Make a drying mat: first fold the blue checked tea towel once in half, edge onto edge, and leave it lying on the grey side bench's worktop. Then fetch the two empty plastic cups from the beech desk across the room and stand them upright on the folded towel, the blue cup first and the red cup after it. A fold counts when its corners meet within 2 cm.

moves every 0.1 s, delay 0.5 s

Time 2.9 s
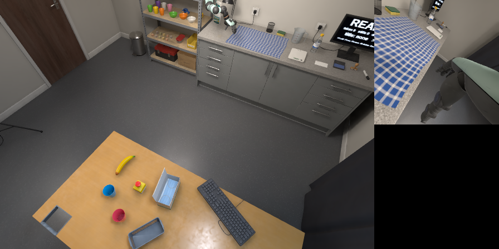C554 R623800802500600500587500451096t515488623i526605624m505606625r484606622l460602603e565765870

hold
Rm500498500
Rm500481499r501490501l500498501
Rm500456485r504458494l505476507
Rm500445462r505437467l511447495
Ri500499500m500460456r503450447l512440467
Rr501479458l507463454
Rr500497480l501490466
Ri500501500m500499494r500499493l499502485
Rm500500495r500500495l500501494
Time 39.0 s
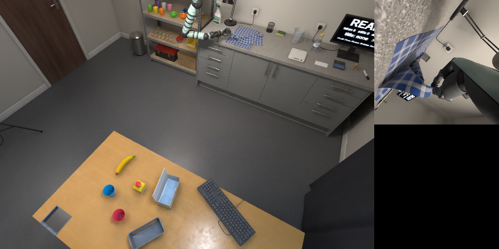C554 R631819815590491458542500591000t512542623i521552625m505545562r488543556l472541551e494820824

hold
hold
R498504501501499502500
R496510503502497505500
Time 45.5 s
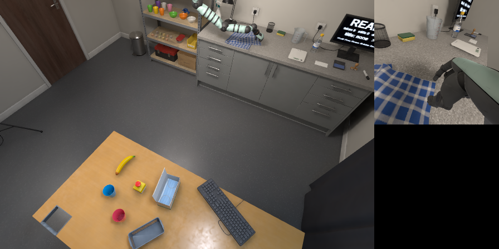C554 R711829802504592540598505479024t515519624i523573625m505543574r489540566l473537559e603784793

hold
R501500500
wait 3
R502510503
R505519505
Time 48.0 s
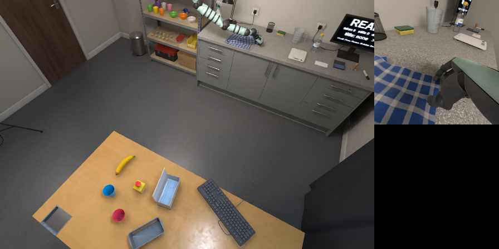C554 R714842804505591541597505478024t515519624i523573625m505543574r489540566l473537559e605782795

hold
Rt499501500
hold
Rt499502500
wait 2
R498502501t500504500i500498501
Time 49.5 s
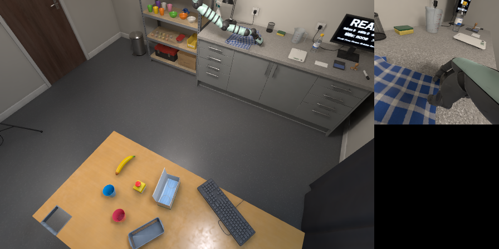C554 R713842804505591541597505477017t516524624i522569625m505543574r489540565l473538559e604784796

R495502502t500505499i499496499m500500497r500501497l500501498
R496502502t500503500m500500497l500501498
R496503501t500506498i499493498m500500497r500501498l500501498
Rt500508497i499491497m500501498
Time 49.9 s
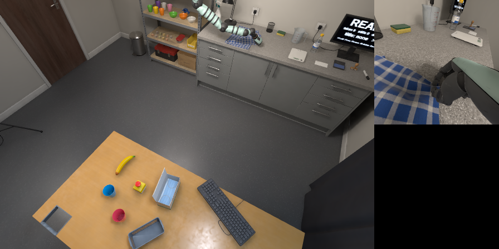C554 R711843804506591540596506472000t516540620i521555621m505543569r489540561l473538556e601789797

Rt501511496i499488496m500501498r500501499l500501499
Rt501514495i499486494m500501499r500501499l500501499
Rt502517493i499484492l500501499
Rt502518493i499483492
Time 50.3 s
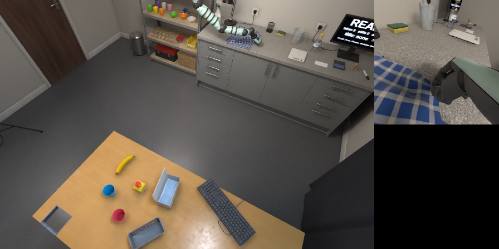C554 R709843805507591540595507468000t516540621i521555622m505543566r488541557l473538553e598792799

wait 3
R498499501497498500500i498482492
R497497503494495500500t502518492
R498493504492492500500t502516494i499485493
R498488504489489500500t501509497i499492497m500500499
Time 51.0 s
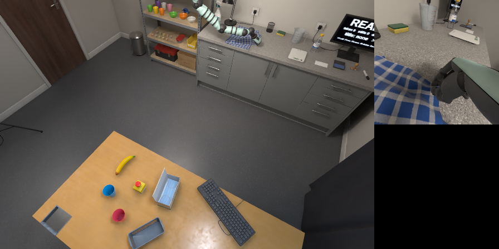C554 R709842805507591540595507468000t515541622i521554623m505545563r488543555l472540551e598792799

R498484505487488500500t502506498i500494498
R497485506487487500500
R497485506487487500500
R497485505487488500500t502507498
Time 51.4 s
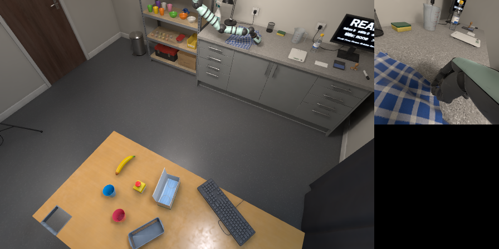C554 R708842805505593535596505473000t515541622i521553623m505545563r488543555l472540551e598793800

R496486507487487499500
R496486507487487499500
R496485509487488498500
R496485512488488497500
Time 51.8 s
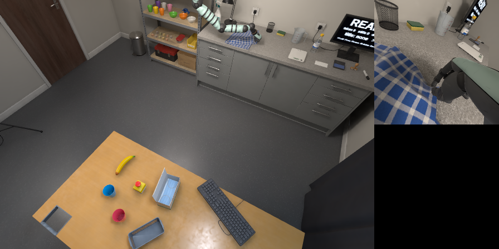C554 R707835807501599517600501490000t514540622i521554624m505545562r488543555l472540551e598793802

R494486515488487496500
R494485516488487495500
R494486518489487495500
R494486518489487495500m500500501
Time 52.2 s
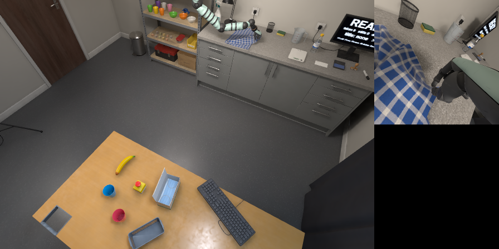C554 R705829809501600497600499510000t514541623i521554624m505545562r488543555l472540551e598794806

R494485517489487495500
R493486517489487494500
R494486517488487494500
R493487517488487495500
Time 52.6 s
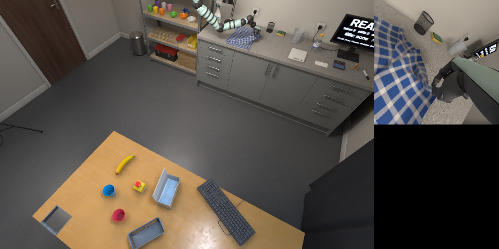C554 R703822815510597480595496529000t514541623i521554624m505545562r488543555l472540551e595798812

R494486518489487494500
R493487517489488493500
R493489519488489493500
R493490522488489492500
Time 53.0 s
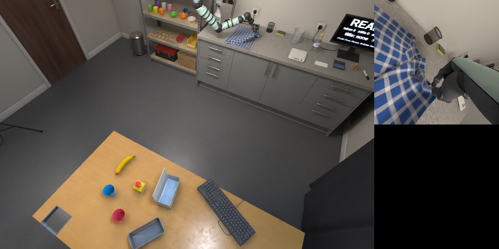C554 R700815822524591468587494549000t514541623i521554624m505545563r488543555l472540551e591801818

R492492523488490490500
R491494522488491489500
R491496524488492488500
R491497525489493488500
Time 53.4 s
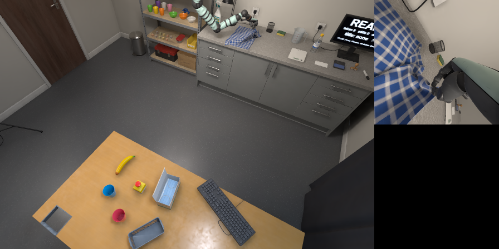C554 R698809830540582458576496565000t514541623i521554624m505545563r488543555l472540551e587804823

R490499526490494487500
R491499525490494486500
R491499525489494486500
R491500527490494486500
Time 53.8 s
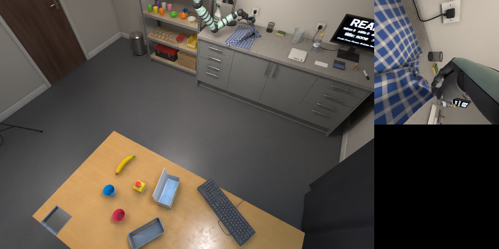C554 R695805840558566452565498576000t514541623i521554624m505545563r488543555l472540551e581808829

R489504534490494486500
R488509540491494487500
R489515545493495490500
R489519546495497493500
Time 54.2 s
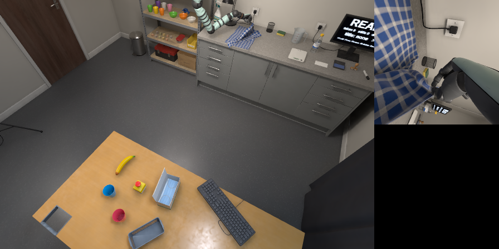C554 R691803851574544450557498582000t514541623i521554624m505545563r488543555l472540551e571814833

R490522546497498495500
R491521543498498497500
R493516533499498498500
R495511522
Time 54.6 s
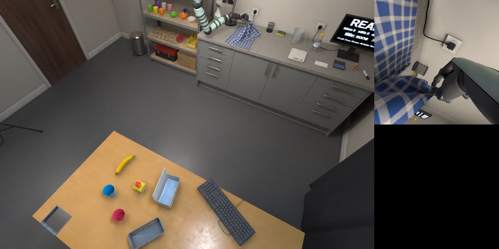C554 R687805866585521452549500587000t514541623i521554624m505545563r488543555l472540551e562818835

R498506511
hold
hold
hold
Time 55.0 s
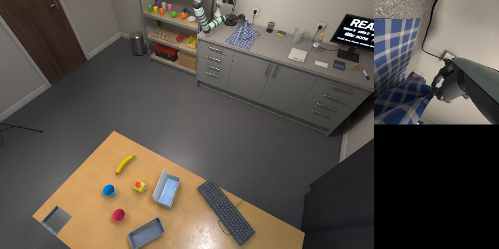C554 R682814886588513454546500589000t514541623i521554624m505545563r488543555l472540551e559817842

hold
hold
R497505506501501502500
R493511514503503505500
R489517523505504509500
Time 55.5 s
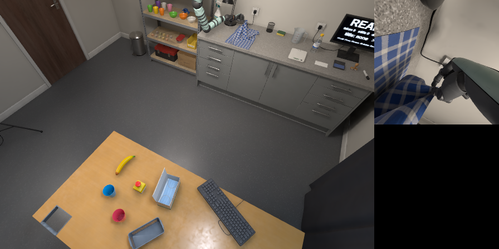C554 R682816890588513455546500589000t514541623i521554624m505545563r488543555l472540551e559816844

R487522527506504511500
R487522524506503511500
R489521519506502510500
R491517514505501508500
R493513511503500505500
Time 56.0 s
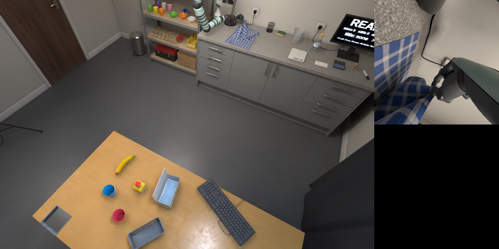C554 R680818893587517453548500588000t514541623i521554624m505545563r488543555l472540551e559815846

R496508506501500503500
hold
hold
hold
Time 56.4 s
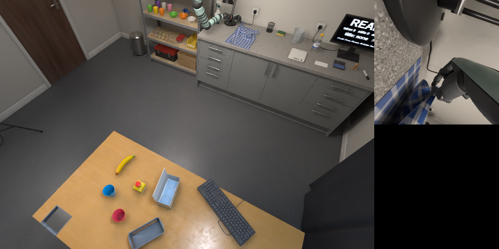C554 R674829903580535452552500586000t514541623i521554624m505545563r488543555l472540551e560812854

hold
hold
hold
hold
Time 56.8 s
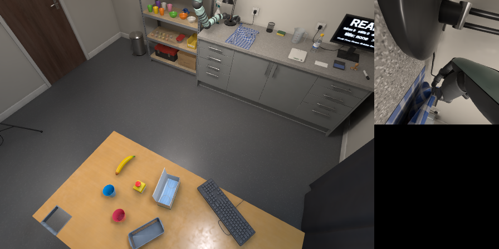C554 R672833906578540452552500586000t514541623i521554624m505545563r488543555l472540551e560811856

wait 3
R500500501501498500500
R500501502501495501500
R500502503501493501500
R501502505501491501500
R500501505501492501500
R500501502500494501500
hold
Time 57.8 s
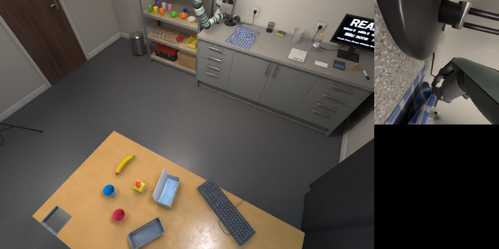C554 R672832906579540454551500586000t514541623i521554624m505545563r488543555l472540551e560811855

hold
R501499501501500500500
hold
R500500500
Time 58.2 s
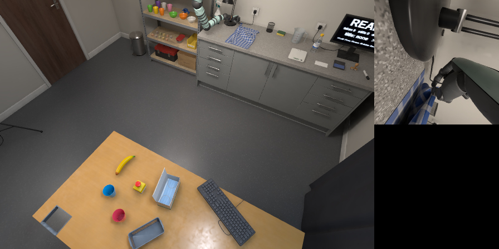C554 R673833908583542463541500591000t514541623i521554624m505545563r488543555l472540551e559814850

hold
hold
hold
hold
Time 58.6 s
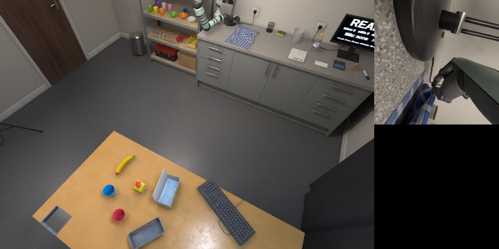C554 R673833909584543466538500593000t514541623i521554624m505545563r488543555l472540551e559814849

hold
Rt502505499i500495498r500500501
Rt501495500i500504500m500499504r500499504l500499503
Rt500484501i501514501m500498508r500500507l501498507
Rt501479502i502518502m500500507r500498509l500499506
Rt500484501m500500506l500499505
Rm500500505
Rm500500503l500499502
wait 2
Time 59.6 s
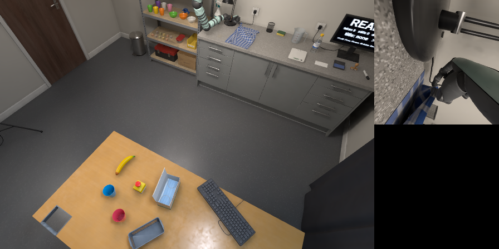C554 R673833909584543466538499593001t515535623i522559624m505543567r488542559l473539554e559814849

hold
hold
hold
hold
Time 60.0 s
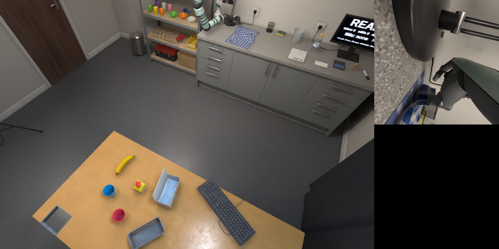C554 R673833909584543466538499593023t515520624i523573626m505543574r489540566l473537559e559814849

R494496500500497500500
R487492499499495500500
R483489494499495500500
R483484491500495501500
R484480484501496504500
R485477478502499506500
R488480480502500505500
R492486486501500503500
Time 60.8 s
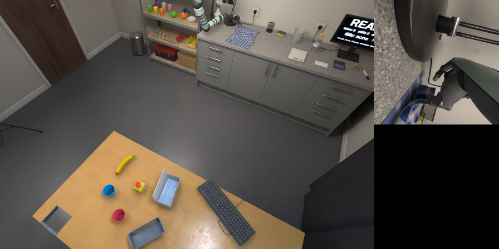C554 R670832908585542469534500594024t515520624i523573626m505544574r489540566l473537560e557816847

R497493493
R499498498
hold
hold
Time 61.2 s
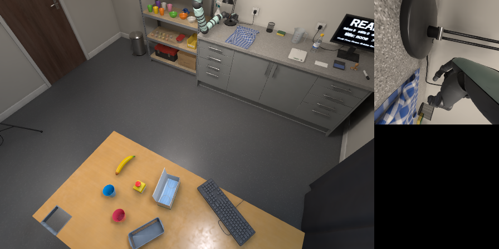C554 R663823902584547474529500596024t515520624i523573626m505544574r489540566l473537560e553819841

R499501491501501501500t500499500i500501499
R497503479502502502500
R494505465503503503500t500498500i500503500
R493506456504503504500
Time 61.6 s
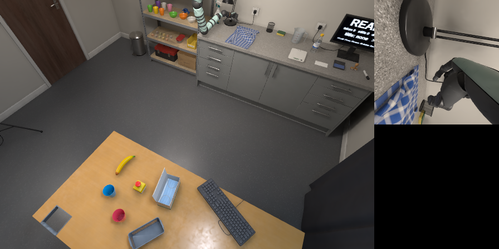C554 R660820898583549475529500596024t515520624i523573626m505544574r489540566l473537560e552820839

R492507450504504505500t500497500i500503500
R492507448504504505500
R492506448504504504500t500496500i500503500
R493506447504504504500t500498500i500501500
